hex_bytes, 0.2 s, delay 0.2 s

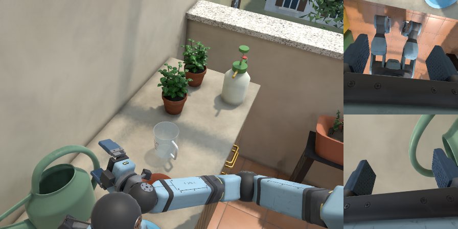R -164 699 555, -70 1 72, -28 92 -28, 94. L -65 620 242, 0 100 0, 44 0 90, 94. Camera 986, 3 68 73, 100 -5 0

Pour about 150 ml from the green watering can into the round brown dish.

77B84B81F80A7F38020008007FF800800800800000
